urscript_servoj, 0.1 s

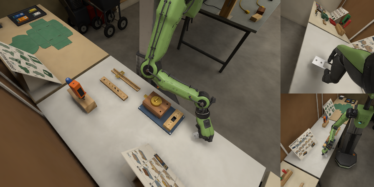R joints -8 31 93 -59 50, 428 -415 39, -1 -5 -100, 77 -64 3, 16, tips 16 25 107, 17 67 108, 6 45 64, -10 42 57. Torso joints 883. Base. Camera 263 -790 806, -28 47 -84, 85 52 1
servoj([-0.1410, 0.5377, 1.6277, -1.0269, 0.8804])
rq_move(213)
set_thumb([0.016, 0.025, 0.107])
set_index([0.017, 0.067, 0.108])
set_middle([0.006, 0.045, 0.064])
set_ring([-0.010, 0.042, 0.057])
set_torso([0.883])
set_base([0.000, 0.000, 0.0000])

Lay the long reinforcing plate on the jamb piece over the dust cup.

servoj([-0.1399, 0.5392, 1.6262, -1.0268, 0.8811])
rq_move(252)
set_thumb([0.015, 0.027, 0.105])
set_index([0.018, 0.063, 0.106])
set_torso([0.888])
set_base([0.000, 0.000, 0.0001])
